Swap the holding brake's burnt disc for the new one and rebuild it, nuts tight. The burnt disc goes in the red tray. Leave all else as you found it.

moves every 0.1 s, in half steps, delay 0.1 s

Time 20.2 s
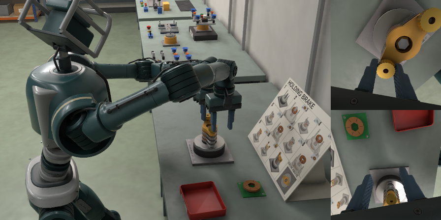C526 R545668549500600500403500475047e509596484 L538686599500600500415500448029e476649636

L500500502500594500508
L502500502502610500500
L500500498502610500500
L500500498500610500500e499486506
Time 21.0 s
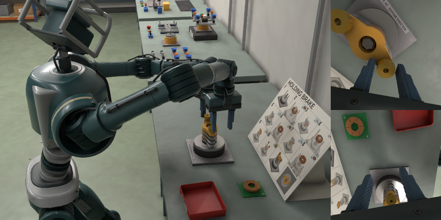C526 R545668549500600500403500475047e509596484 L538686599500600500450500586037e475645638

L500500500502610500500e500488504
L500500500502612500500
L500500500500610500500
L500500500500610502500
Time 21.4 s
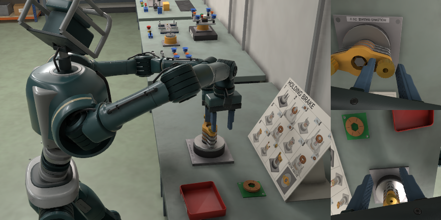C526 R545668549500600500403500475047e509597484 L538686599500600500529500596037e475643639

L500500500502612500500e500490502
L500500500502612500500
L500500500502610500500
L500500500500610500500
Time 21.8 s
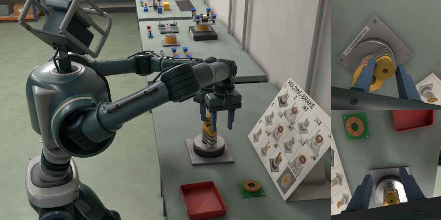C526 R545668549500600500403500475047e509596484 L538686599500600500591500542037e475642639

L500500500500610500500e500488504
L500500500502610500500
L500498500502612500500
L500498500500612502500
